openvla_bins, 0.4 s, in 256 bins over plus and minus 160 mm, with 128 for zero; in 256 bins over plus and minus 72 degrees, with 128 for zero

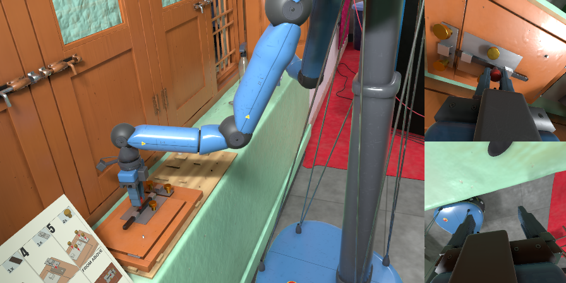R 293 -260 1834, 9 88 47, 47 -45 76, 94. L -233 180 1201, 9 88 47, -19 48 -86, 23. Base. Camera 791, -9 -88 -47

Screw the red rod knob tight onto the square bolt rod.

128 128 128 128 128 128 255 128 128 128 136 207 170 1 128 128 128
